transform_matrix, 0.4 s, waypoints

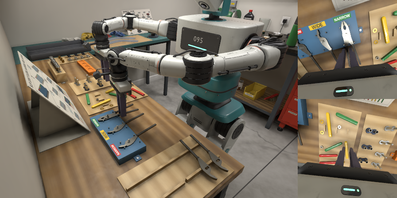R 422 -362 93, 0 0 -100, 0 -100 0, 18. L 474 -95 42, 0 0 -100, -13 -99 0, 15. Base. Camera 763 508 521, -50 -69 -53, -81 58 1
right matrix: 1.000 -0.005 0.001 0.422 -0.005 -1.000 0.000 -0.362 0.001 0.000 -1.000 0.093; gripper: 0.018
left matrix: 0.991 -0.133 0.000 0.474 -0.133 -0.991 0.002 -0.095 0.000 -0.002 -1.000 0.042; gripper: 0.015
base: 0.000 0.000 0.000

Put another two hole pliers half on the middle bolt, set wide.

left matrix: 0.998 0.062 -0.006 0.460 0.062 -0.998 0.000 -0.051 -0.006 -0.001 -1.000 0.077
